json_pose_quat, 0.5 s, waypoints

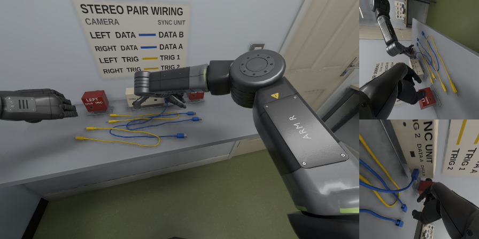R 604 -166 63, -15 -73 -67, 98 -21 0, 13, tips 15 27 124, 15 67 125, 7 43 74, -10 40 66, -21 39 60. L 513 236 133, 71 0 -70, -1 100 -1, 10, tips 15 -29 124, 15 -65 125, 6 -44 74, -10 -40 66, -22 -39 60. Base. Camera 130 -19 395, 73 -20 -66, -24 -97 3
{"right": {"position": [0.604, -0.166, 0.063], "rotation": [0.257, 0.710, 0.574, -0.316], "gripper": 0.013, "thumb": [0.015, 0.027, 0.124], "index": [0.015, 0.067, 0.125], "middle": [0.007, 0.043, 0.074], "ring": [-0.010, 0.040, 0.066], "little": [-0.021, 0.039, 0.060]}, "left": {"position": [0.513, 0.236, 0.133], "rotation": [0.384, -0.004, 0.923, -0.002], "gripper": 0.010, "thumb": [0.015, -0.029, 0.124], "index": [0.015, -0.065, 0.125], "middle": [0.006, -0.044, 0.074], "ring": [-0.010, -0.040, 0.066], "little": [-0.022, -0.039, 0.060]}, "base": [0.000, 0.000, 0.000]}

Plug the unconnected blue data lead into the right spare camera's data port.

{"right": {"position": [0.595, -0.192, 0.020], "rotation": [0.255, 0.712, 0.571, -0.318], "index": [0.015, 0.066, 0.125], "middle": [0.006, 0.043, 0.074], "ring": [-0.010, 0.040, 0.065]}, "left": {"position": [0.513, 0.235, 0.133], "gripper": 0.011, "index": [0.015, -0.065, 0.126], "middle": [0.006, -0.043, 0.074], "little": [-0.021, -0.039, 0.060]}}
